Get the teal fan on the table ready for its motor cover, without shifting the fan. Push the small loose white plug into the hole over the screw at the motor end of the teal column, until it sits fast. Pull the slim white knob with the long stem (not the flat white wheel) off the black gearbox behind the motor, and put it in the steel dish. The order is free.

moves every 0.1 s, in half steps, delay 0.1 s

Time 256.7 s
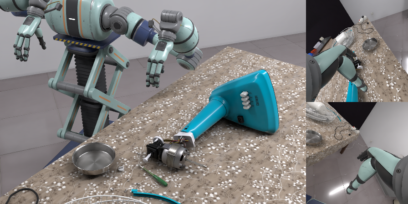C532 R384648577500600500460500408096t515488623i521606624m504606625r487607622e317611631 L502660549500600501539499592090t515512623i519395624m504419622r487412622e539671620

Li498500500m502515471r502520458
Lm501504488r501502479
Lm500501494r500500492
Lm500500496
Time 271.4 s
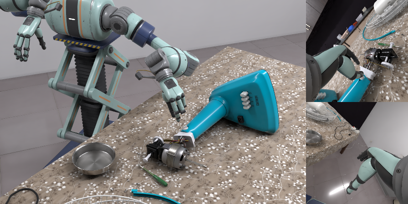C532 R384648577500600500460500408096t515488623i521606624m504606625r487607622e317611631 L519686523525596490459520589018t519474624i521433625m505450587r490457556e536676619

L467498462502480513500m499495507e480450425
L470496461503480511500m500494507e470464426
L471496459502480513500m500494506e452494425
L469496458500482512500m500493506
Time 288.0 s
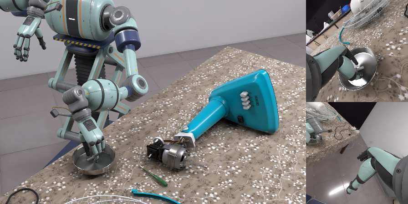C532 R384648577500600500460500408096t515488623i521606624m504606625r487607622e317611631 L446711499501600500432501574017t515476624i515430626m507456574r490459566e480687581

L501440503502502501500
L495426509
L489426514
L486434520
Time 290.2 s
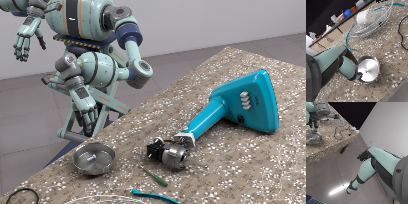C532 R384648577500600500460500408096t515488623i521606624m504606625r487607622e317611631 L441684504500600500433500574018t515476624i515430626m507456574r490459566e485666573

done
